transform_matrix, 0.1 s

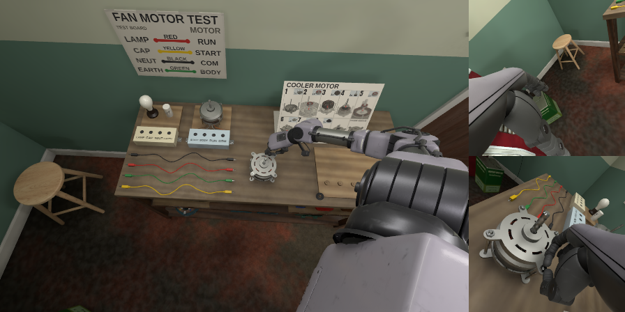R 271 -503 73, -1 0 -100, 87 49 -1, 0, tips 14 36 108, 21 52 107, 5 45 63, -12 43 56, -28 40 51. L 266 413 197, 0 0 -100, -99 -14 0, 96, tips 15 12 123, 26 -105 124, 5 -106 125, -16 -106 122, -40 -102 103. Base. Head -57 65. Camera 193 -51 953, 23 -36 -91, -84 -54 0
right matrix: -0.490 0.872 -0.013 0.271 0.872 0.490 -0.001 -0.503 0.005 -0.012 -1.000 0.073; gripper: 0.000; thumb: 0.014 0.036 0.108; index: 0.021 0.052 0.107; middle: 0.005 0.045 0.063; ring: -0.012 0.043 0.056; little: -0.028 0.040 0.051
left matrix: 0.139 -0.990 -0.003 0.266 -0.990 -0.139 -0.002 0.413 0.001 0.003 -1.000 0.197; gripper: 0.096; thumb: 0.015 0.012 0.123; index: 0.026 -0.105 0.124; middle: 0.005 -0.106 0.125; ring: -0.016 -0.106 0.122; little: -0.040 -0.102 0.103
base: 0.000 0.000 0.000
head: -0.995 1.134

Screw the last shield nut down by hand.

right matrix: -0.214 0.977 -0.001 0.268 0.977 0.214 -0.002 -0.502 -0.001 -0.001 -1.000 0.070; thumb: 0.016 0.043 0.104; index: 0.021 0.047 0.104; ring: -0.012 0.042 0.056; little: -0.027 0.040 0.051
left matrix: 0.139 -0.990 -0.003 0.265 -0.990 -0.139 0.001 0.414 -0.001 0.003 -1.000 0.198
